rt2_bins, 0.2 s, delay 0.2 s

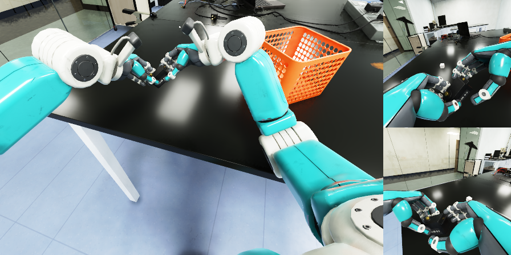R 426 -137 131, 14 77 -62, 98 -20 -3, 39, tips 9 6 82, 13 55 83, 3 55 83, -9 56 80, -18 57 72. L 431 -112 118, -15 -67 -73, -98 21 0, 15, tips 11 -18 82, 14 -43 83, 3 -43 83, -8 -36 80, -19 -38 72. Camera 111 -37 329, 58 -30 -76, -46 -89 0

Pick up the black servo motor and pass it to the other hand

0 129 127 128 132 135 134 143 128 128 128 128 127 128 128 128 128 128 128 128 128 128 128 128 128 128 128 128 128 254 128 128 128 128 128 128 128 128 128 128 128 128 128 128 128
